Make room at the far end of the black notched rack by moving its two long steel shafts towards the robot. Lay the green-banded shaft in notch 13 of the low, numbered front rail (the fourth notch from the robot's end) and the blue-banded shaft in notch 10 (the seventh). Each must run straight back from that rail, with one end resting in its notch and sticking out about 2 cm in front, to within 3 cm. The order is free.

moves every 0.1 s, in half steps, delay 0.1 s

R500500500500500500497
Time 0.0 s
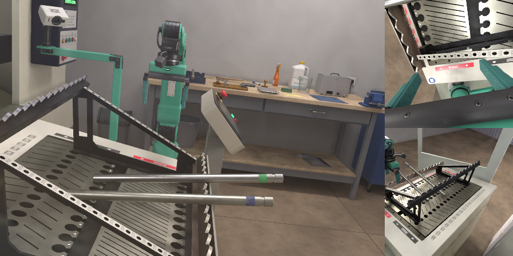C516 R484566541500600500400500500110

R503504494500506500500
R507508487500514500496
R511514477500522500500
R517520472500530500495
R522524463500538500500
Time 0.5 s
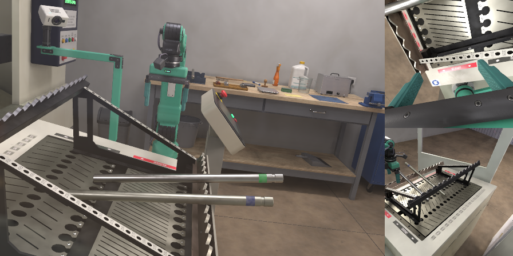C516 R485568539500600500400500509099

R526524459500542500495
R528528454500544500500
R526530453501544501495
R526532453501546501500
R526532453500546500495
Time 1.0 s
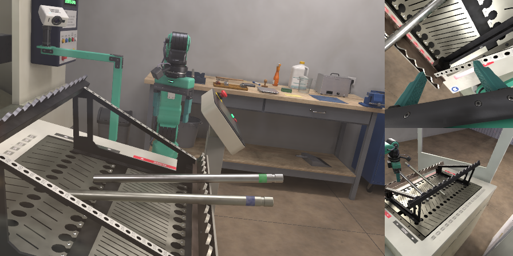C516 R491574529500600501409499541089

R525532454500546500500
R524530456500546500495
R522530457500546500500
R524528459500546500496
R524528459500544500500
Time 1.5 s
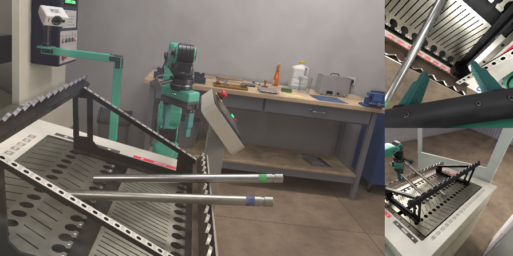C516 R496581519500600502429499571075

R525528457500544500495
R526528456500546500500
R526530456500546500495
R526530456501546501500
R525528457501544501497
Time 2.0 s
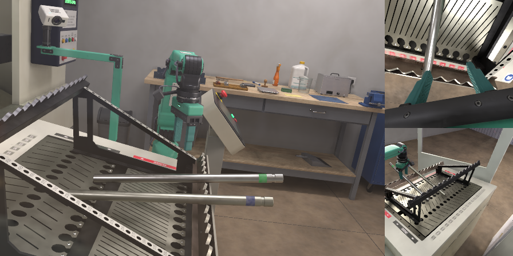C516 R502587510500600502458498591065

R524524459500542500500
R521522462499540501497
R518520467499534501500
R517520472500530500500
R514516477500524500500
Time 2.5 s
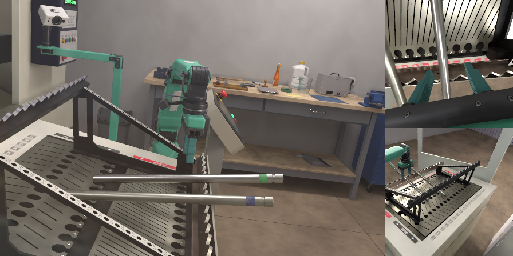C516 R507593501500600503488497599059

R510514482500520500500
R506510489500512500500
R503506494500506500503
hold
hold
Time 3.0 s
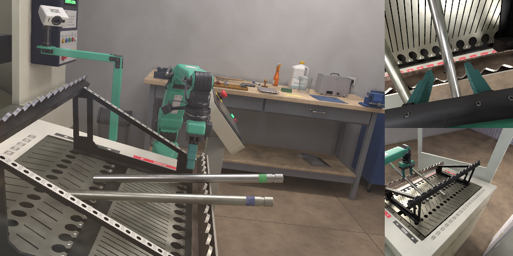C516 R509595498500600503500497600061

R500500500500500500496
hold
hold
R500520500
R501540501
R501560501
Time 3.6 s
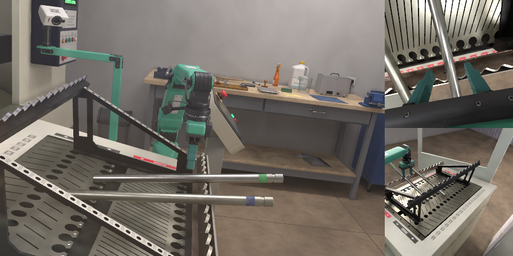C516 R509596498500600503500497600058

R500566500
R500564500
R500556500
R500544500
R499532501500500500460
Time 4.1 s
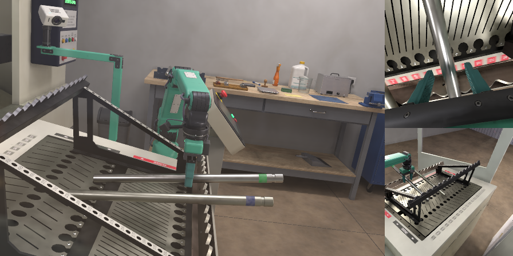C516 R509609498500600503500497600058

R499520501500500500460
R499510501500500500460
R499504501500500500462
R499502499
hold
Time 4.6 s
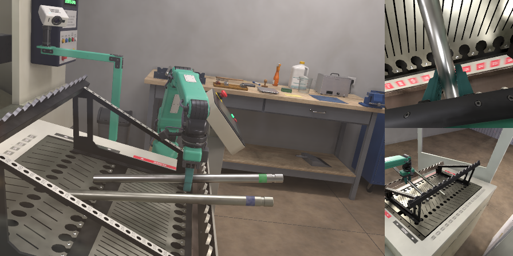C516 R509614498500600503500497600025

R499500499
R499492499
R499482499
R499468499
R497452500
R499442499
R501446499
R501450499
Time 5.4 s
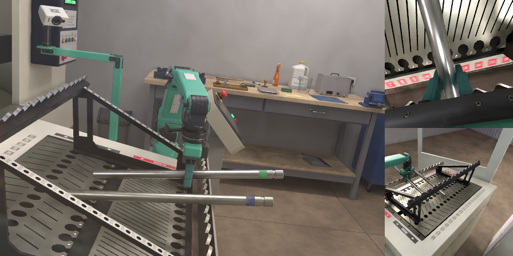C516 R508610498499600503500497600025

hold
hold
hold
hold
R485482510
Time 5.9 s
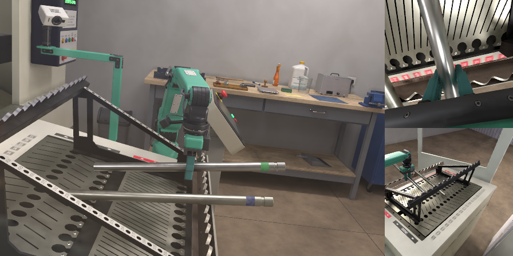C516 R508605498500600503500497600025

R465476519
R439470530503500500500
R424466535
R409460545506500500500
R399458552507500499500
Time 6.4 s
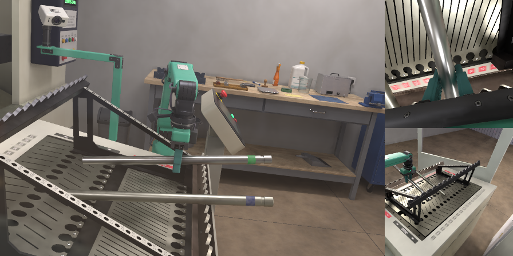C516 R498602504500600505499495600025

R395462556507500499500
R396470558507500499500
R396480558507500499500
R400490556506502497500
R420510545506502497500
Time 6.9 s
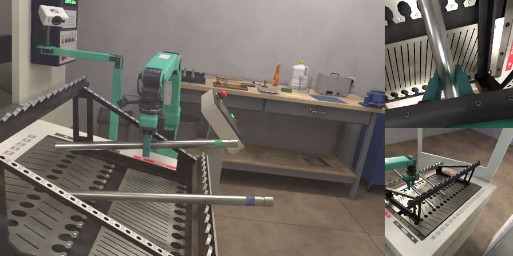C516 R474598516501600510498490600025

R445528527
R470536513
R486534506
R494532500
R497530500500502500500
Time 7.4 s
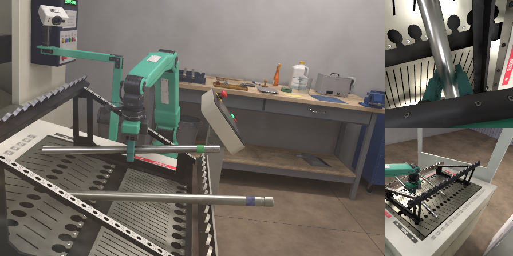C516 R465606521502599511499489599025

R496526499501502499500
R496518501
R494506500
hold
hold
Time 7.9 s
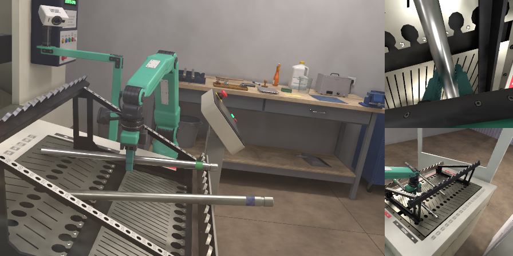C516 R464613521502599512500488599025

hold
R500504500500500500525
R500502500
hold
hold
hold
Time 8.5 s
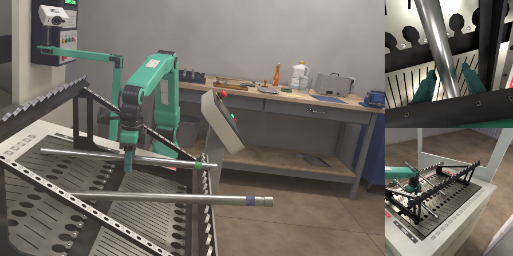C516 R464612521502599512500488599050

hold
hold
R500504500
hold
hold
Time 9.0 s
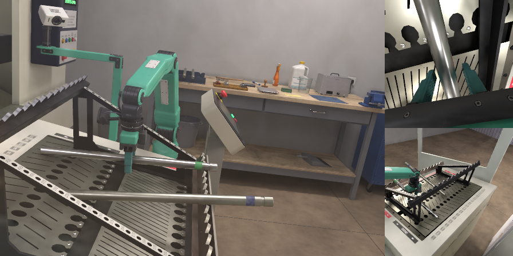C516 R464613521502599512500488599050

hold
R500478500
R501454496
R504424487497500500500
R510412473496500501505
R526426442487500502500
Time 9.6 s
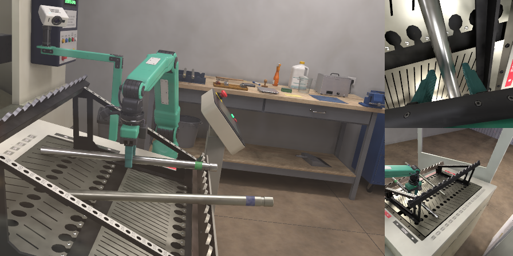C516 R464606520502599512500488599050

R544454412479498504503
R560480390472498503500
R568492382469500503500
R572498380467500502500
R572502383467502499503
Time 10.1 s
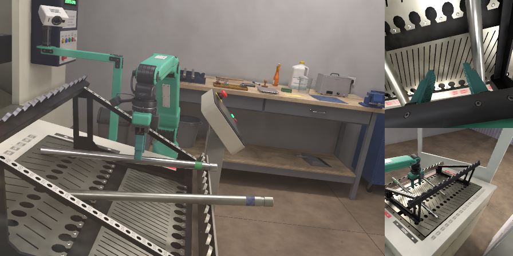C516 R474596501500600496499504600053

R570504392469502497500
R564506400472502497504
R557504413476502496500
R549502425479502496500
R540500439483502497500
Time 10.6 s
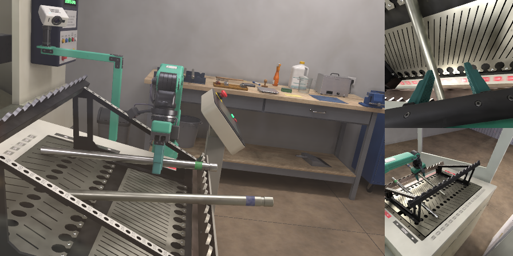C516 R488596478500597475501525597057

R533500452486502497500
R522500471
hold
hold
hold
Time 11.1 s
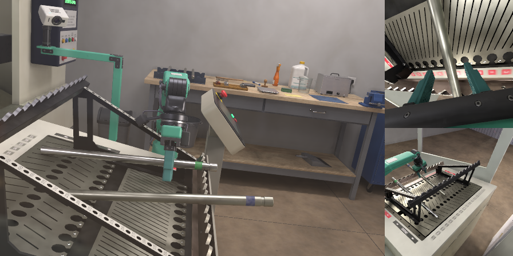C516 R495596469502594466503534594057

R500500500
hold
hold
R499498499
hold
R499498499
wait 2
R500520494
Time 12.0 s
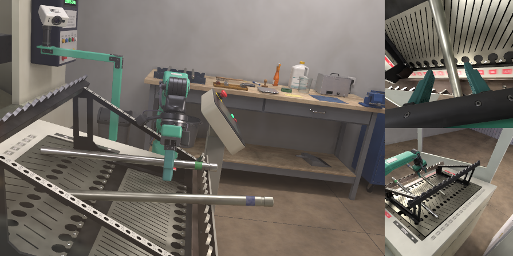C516 R495596468502594466503534594057

R500540489
R503558483
R504562482
R504560482
R501550482
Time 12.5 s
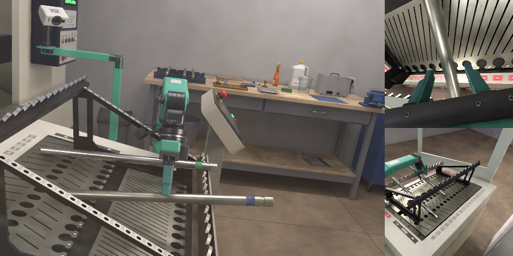C516 R495606465502594466503534594057

R500540486
R498528490500500500460
R500518494500500500460
R500512497500500500460
R500506497500500500471
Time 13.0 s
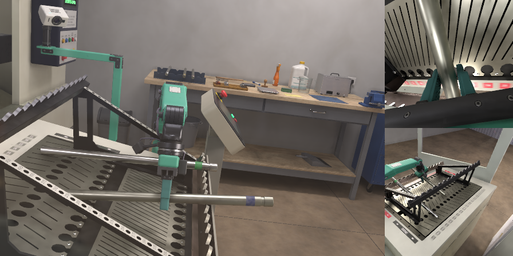C516 R495613463502594466503534594024

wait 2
R500504500
R501496499
R501488499
R501474499
R500460497
R499448499
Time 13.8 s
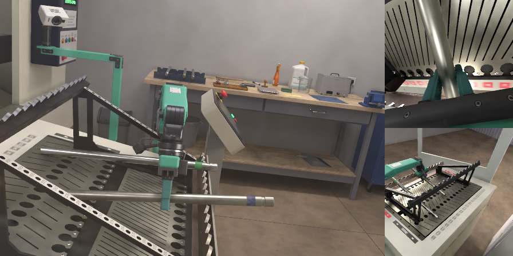C516 R495613463502594467503533594025

R496440499
R500442503
R500460503497500500500
hold
hold
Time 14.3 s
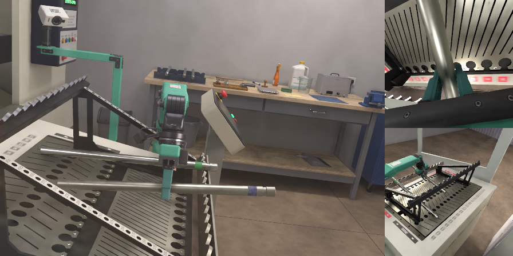C516 R495606463502594467503533594025

hold
hold
hold
R501482501
R501480501
hold
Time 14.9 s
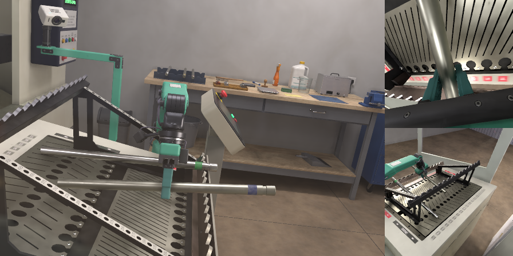C516 R495606463502594466502534594025

hold
hold
R485486513503500500500
R466486526507500501500
R447482540513500504500
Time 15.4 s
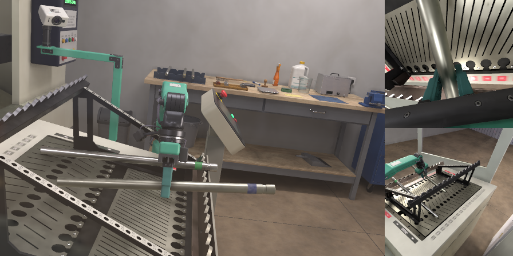C516 R494605464502595467502533595025

R440480550517500503500
R427480560521500504500
R422482569523500503500
R416480572524500501500
R420482567523500500500
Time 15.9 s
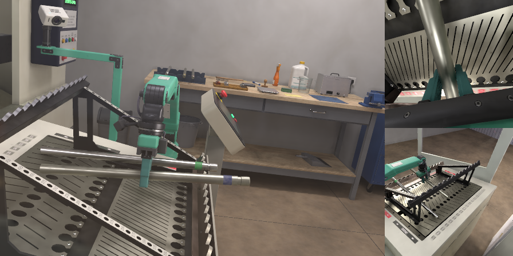C516 R478604476499598482501518598025

R430494557520500500500
R443512547517500500500
R462524533
R476528521507500499500
R489524511
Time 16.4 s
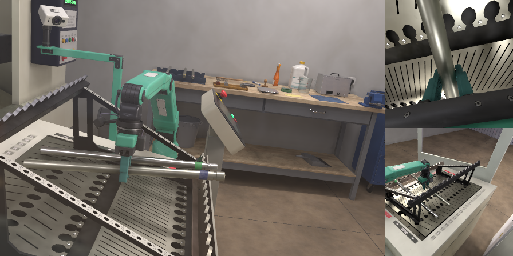C516 R465608486499600494500506600025

R494518506
hold
R501496501
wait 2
R501506501500500500525
hold
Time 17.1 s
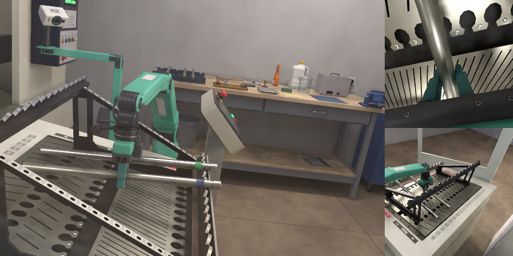C516 R464612487499600495500505600025

hold
hold
R499494501
R500474503
R500448503
